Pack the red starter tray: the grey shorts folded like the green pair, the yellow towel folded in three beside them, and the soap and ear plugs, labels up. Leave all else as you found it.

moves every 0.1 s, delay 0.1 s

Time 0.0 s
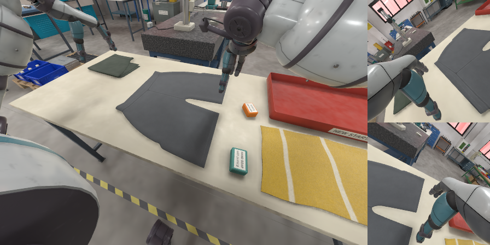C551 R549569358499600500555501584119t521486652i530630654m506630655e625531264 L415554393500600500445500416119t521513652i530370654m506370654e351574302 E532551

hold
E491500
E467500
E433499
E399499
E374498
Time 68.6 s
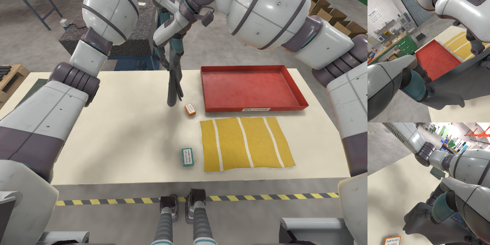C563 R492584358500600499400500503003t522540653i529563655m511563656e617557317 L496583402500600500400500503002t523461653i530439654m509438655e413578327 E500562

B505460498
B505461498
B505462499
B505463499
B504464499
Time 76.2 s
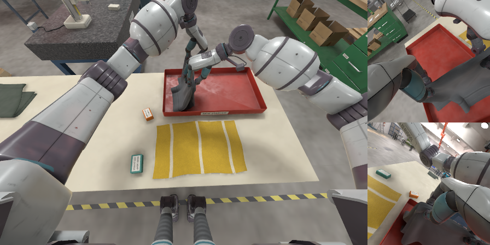C563 R515611360470595500405470499003t522540653i529563655m511564656e639580290 L518612405470595499405470499002t523461654i530439654m509438655e436580331 E500562

L502501500
hold
hold
hold
hold
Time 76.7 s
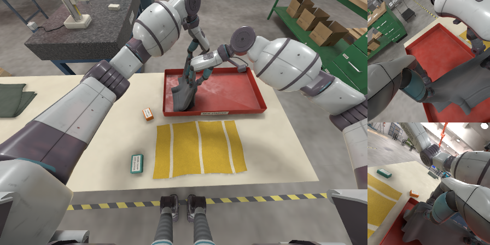C563 R516612360470595500405470499003t522540653i529563655m511564656e640580290 L520613405469595500405469500002t523461654i530439654m509438655e437580331 E500562

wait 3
R504501500500500502500 L504501501500499501500
R509503500 L508503501500499502500
R513505500499500502500 L512505501500500503500
R513505500499500503500 L513506500
R513507501500500503500 L514507501500500502500
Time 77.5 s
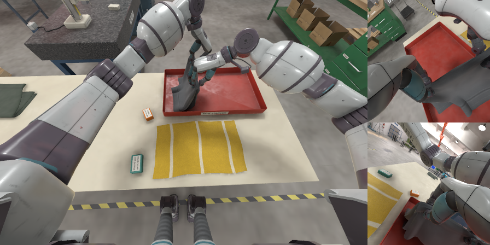C563 R520613360467595499405467499003t522540653i529563655m511564656e641580287 L523615405467594500406467499002t523461654i530439654m509438655e440580332 E500562

R514508501500500502500 L514508501500500503500
R515509501500500502500 L515508501501500503500
R517510500500500503500 L516510500501500503500
R517511500500500503500 L516512501500500503500
R517512500499500503500e507502489 L517512501500500503500
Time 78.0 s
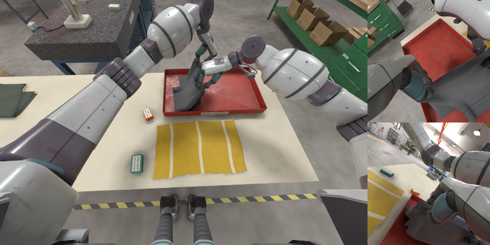C563 R527618360463593500407463499003t522540653i529563655m512564656e644583281 L530619405462593500407462499002t523461654i530439654m509438655e448579332 E500562

R517513501499500503500 L517513501500500503500
R517514501500500503500 L517514501
R516515500500499503500 L517515501501500503500
R516516500500500503500 L517516500501500503500e518496500
R516517501500500503500 L517516500500500503500e517491502
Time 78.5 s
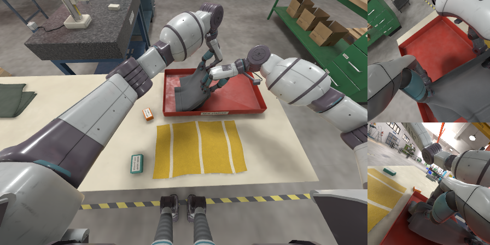C563 R536625360458591499409458499003t522540653i529563655m512564656e647586275 L539627406458591499409458499002t523461654i530440654m509438655e459578332 E500562

R516517501500500503500 L516516500500500503500e516488503
R516517501499500503500 L515517501500500503500e516488503
R515517500499500503500 L515517501501500502500e517489502
R514517500500500503500 L514517501501500502500e517489501
R513516501500500503500 L513516500500501502500e519489500
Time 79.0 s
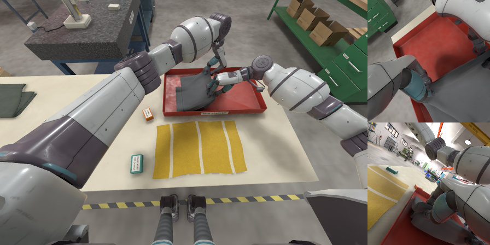C563 R544634360453588499412453499003t522540653i529563655m512564656e648589270 L547636406453588499412453498002t523462654i530440654m509439655e468573333 E500562

R513516500500500502500 L512516500500500503500e521490500
R513515500500500502500 L513514500e521490500
R513513501500500502500 L513513500500500502500e522490498
R512511501500500502500 L512510501500500502500e524491496
R511510500500500502500 L512510500500500502500e526495494
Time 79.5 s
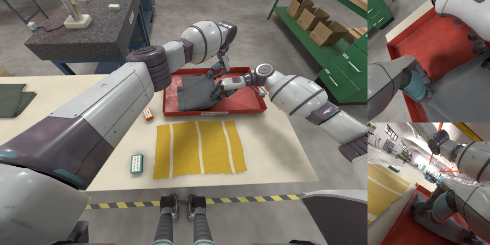C563 R550641360449586499414449499003t522540653i529563655m512564656e648592267 L553643406449586499414449499002t523462654i530440654m509439655e479567332 E500562

R511508501500500502500 L511508501501500502500e525498493
R511508501i499473487 L510507500e522499494
R509507500500500501500 L509507500e519500494
R505504500 Le511500497
hold
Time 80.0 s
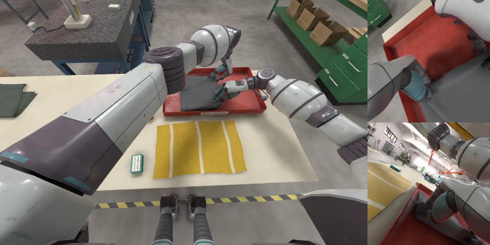C563 R555645360447585499415447499003t522540653i529563655m512564656e648594265 L558648406447585499415447498002t523462654i530440654m509439655e491566328 E500562

hold
hold
hold
hold
R501500500t504539484i499475488m495485492 L502501500t503460484i498523488
